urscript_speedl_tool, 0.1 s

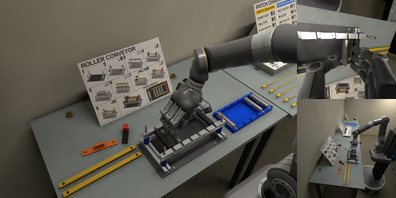R 96 695 612, -31 93 -19, -78 -37 -51, 29, tips 0 -27 176, 30 25 178, 0 26 179, -30 25 178. Base. Camera 1635, -1 67 74, 100 1 0

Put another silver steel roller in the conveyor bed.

speedl(in_tool([0.000, 0.000, 0.000, 0.00, 0.00, 0.00]), a=5)
rq_move(205)
set_thumb([0.000, 0.000, 0.000])
set_index([0.000, 0.000, 0.000])
set_middle([0.000, 0.000, 0.000])
set_ring([0.000, 0.000, 0.000])
set_base([0.000, 0.000, 0.00])
